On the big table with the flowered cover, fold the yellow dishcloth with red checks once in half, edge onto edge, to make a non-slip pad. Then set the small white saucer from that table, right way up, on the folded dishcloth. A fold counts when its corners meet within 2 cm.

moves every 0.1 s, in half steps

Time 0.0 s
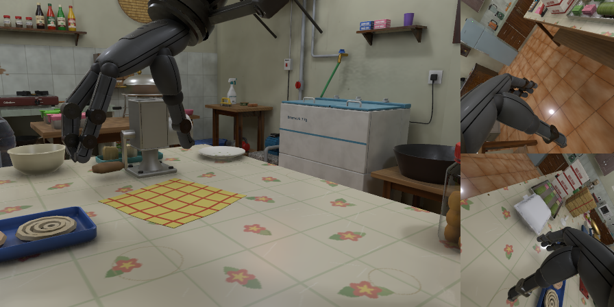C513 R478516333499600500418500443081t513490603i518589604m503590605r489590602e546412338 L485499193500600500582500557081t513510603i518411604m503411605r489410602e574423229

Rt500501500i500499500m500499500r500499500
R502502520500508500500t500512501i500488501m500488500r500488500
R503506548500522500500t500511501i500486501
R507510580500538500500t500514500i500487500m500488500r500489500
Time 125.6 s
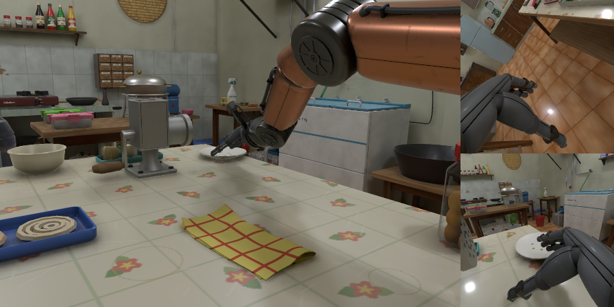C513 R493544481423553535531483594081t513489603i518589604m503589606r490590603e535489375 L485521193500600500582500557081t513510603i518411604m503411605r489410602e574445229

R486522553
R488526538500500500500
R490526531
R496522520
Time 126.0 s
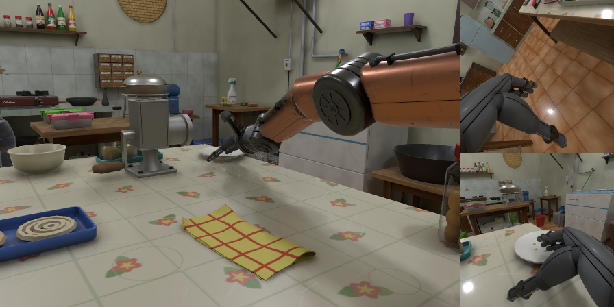C513 R490550491424554535530483594081t513489603i518589604m503589606r490590603e544507382 L485521193501600500582499557081t513510603i518411604m503411605r489410602e574445229

R504514510
R500508503501500501500
R499508501
Re506518500 Le500502500
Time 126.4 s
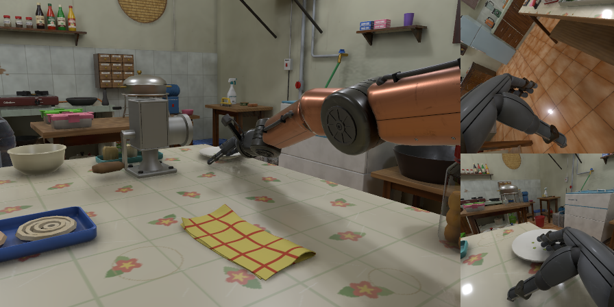C513 R490552492423554536531482593081t513489603i518589604m503589606r491590602e548515383 L485521193500600500582500557081t513510603i518411604m503411605r489410602e574446229

R500504500
Rr498500500
hold
Rr498500500
Rr497499500
Rr497499500
hold
Rr497499500
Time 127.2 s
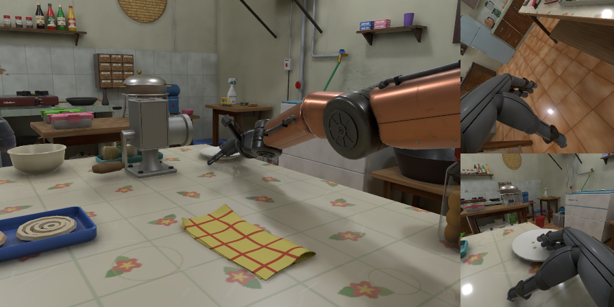C513 R490552492423553536531482593081t513489603i518589604m503589606r490591602e548517383 L485521193500600500582500557081t513510603i518411604m503411605r489410602e574445229

hold
hold
Rr497499501
hold
Rr497498501
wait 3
R501500499
R499498499
R495502491497498500500e485470498
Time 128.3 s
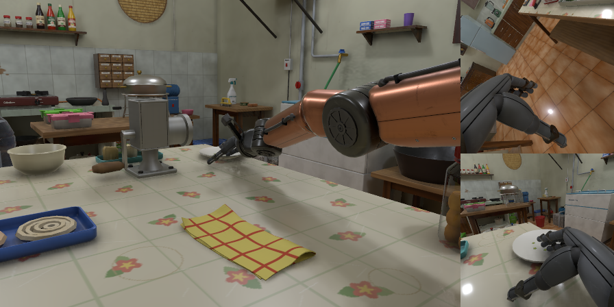C513 R490551491423554535530482594081t513489603i518589604m503589606r489591602e548516383 L485521193500600500582500557081t513510603i518411604m503411605r489410602e574445229

R501502489e476452494
R508500488500502500500e472448490
R509498486e474456491
R506498486r498496501e478464487
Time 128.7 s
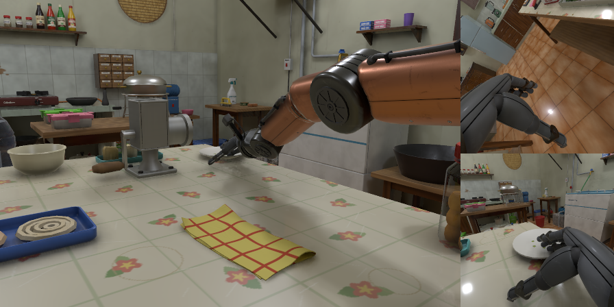C513 R491551489423554535530482593081t513489603i518589604m503589606r488590602e543506382 L485521193500600500582500557081t513510603i518411604m503411605r489410602e574445229

R506502486
R505502482
R508500479
R508500476
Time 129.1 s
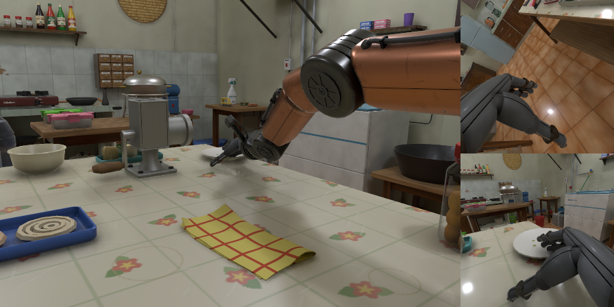C513 R493551485423554536531482593081t513489603i518589604m503589606r489590602e539500379 L485521193501600500582500557081t513510603i518411604m503411605r489410602e574445229

R510500475
R510500472
R510500472r499497501
R507500483
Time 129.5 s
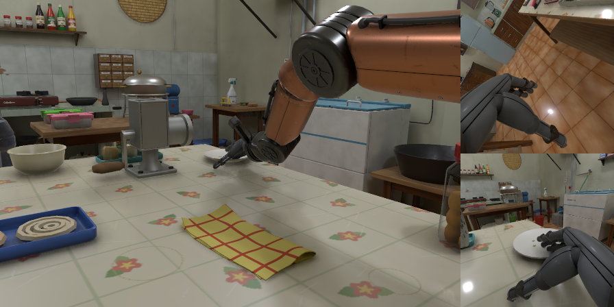C513 R495551479423554536531482593081t513489603i518589604m503589606r489590602e535493376 L485521193501600500582500557081t513510603i518411604m503411605r489410602e574445229

hold
R500500500r500498501
hold
Rr500499501
hold
hold
Rr499499500
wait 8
Rr500500499
hold
hold
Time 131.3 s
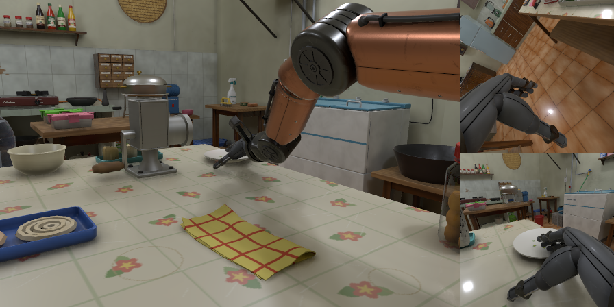C513 R495551479423554535531482593081t513489603i518589604m503589606r489590602e535493376 L485521193501600500582500557081t513510603i518411604m503411605r489410602e574445229

hold
Rr499500501
hold
hold
hold
hold
Rr500499500
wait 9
R504500486
R507500472r499500500
R512498460
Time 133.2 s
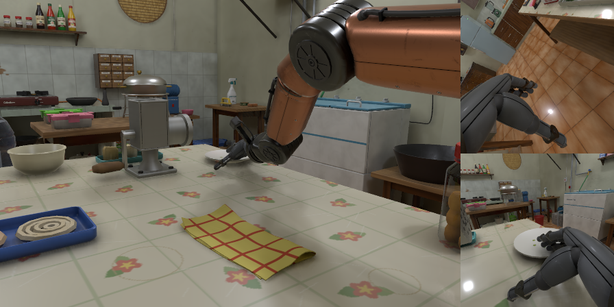C513 R496551477423554535531482593081t513489603i518589604m503589606r490590602e533490375 L485521193501600500582500557081t513510603i518411604m503411605r489410602e574445229

R514498453
R516500448
R514500447
R514500447
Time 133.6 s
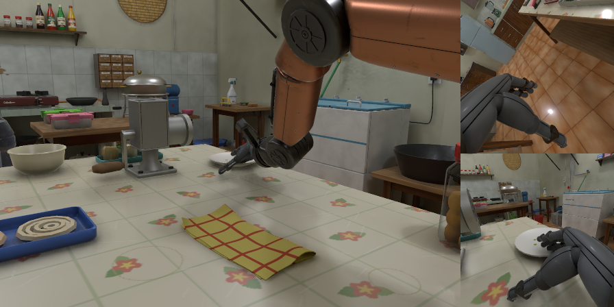C513 R499551466423554536531482593081t513489603i518589604m503589606r489591602e530482370 L485521193501600500582500557081t513510603i518411604m503411605r489410602e574445229

R516500448r499498501
R516500448e487474477
R516498448e487476477
R516500448r500498501
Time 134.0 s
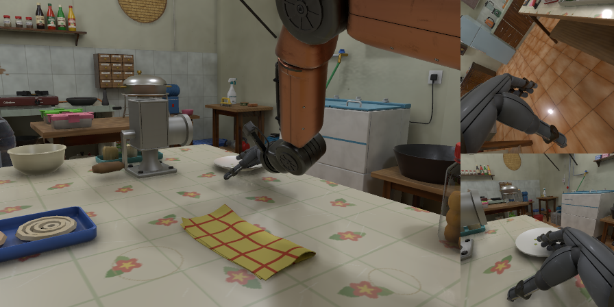C513 R502551454423554536531482593081t513489603i518589604m503589606r489591602e528476365 L485521193501600500582500557081t513510603i518411604m503411605r489410602e574445229

R516500448r500497501
R516500448
R514498450
R512500457r499498500
